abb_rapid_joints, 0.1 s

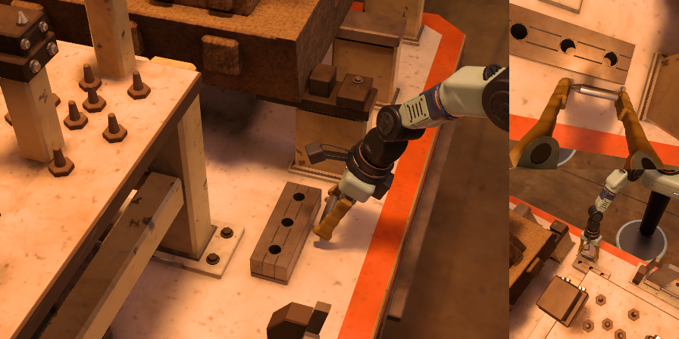R joints 24 82 55 26 22 -48, 497 -152 36, 41 1 -91, 2 -100 0, 74. Torso joints 690. Camera 289 702 934, 27 -68 -68, -94 -35 -3
MoveAbsJ [23.9,82.2,55.5,26.3,22.4,-47.6], vmax, fine, tool0;
g_MoveTo 73.8;
Set_torso [690.0];

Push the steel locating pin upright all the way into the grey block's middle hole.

MoveAbsJ [23.9,81.7,56.3,26.7,22.2,-48.1], vmax, fine, tool0;
g_MoveTo 61.7;
